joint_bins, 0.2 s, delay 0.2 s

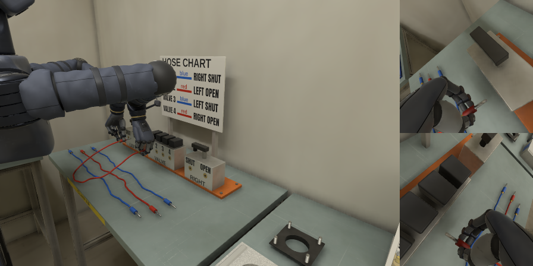R joints 97 8 -109 98 -87 83 -13, 441 34 90, -10 41 -90, 17 -89 -43, 8, tips 14 34 124, 24 57 125, 5 57 125, -10 43 56, -22 42 51. L joints 101 48 -116 124 -96 88 -5, 409 216 90, 7 -34 -94, 17 -92 34, 8, tips 15 -34 124, 23 -58 125, 6 -58 125, -10 -43 56, -22 -42 51. Torso joints 694. Base. Camera 126 -841 465, 54 78 -31, 82 -57 1

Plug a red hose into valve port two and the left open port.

127 128 127 127 127 127 127 0 128 128 128 128 128 128 128 128 128 128 128 128 128 128 128 127 128 128 127 128 128 127 0 128 128 128 128 128 128 128 128 128 128 128 128 128 128 128 128 128 128 128
